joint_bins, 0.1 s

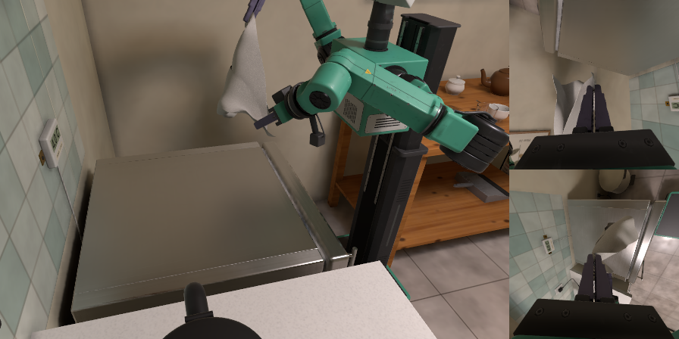R joints 155 25 -108 73 -52 91 140, 413 -21 414, 48 16 -86, -88 8 -47, 2. L joints -41 91 68 123 131 -66 -21, 435 183 224, 31 -72 -62, 87 48 -13, 2. Torso joints 691. Camera 657 911 598, -23 -80 -55, -96 26 2

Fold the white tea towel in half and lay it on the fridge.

126 127 128 126 129 129 127 0 131 131 130 124 127 120 118 2 128
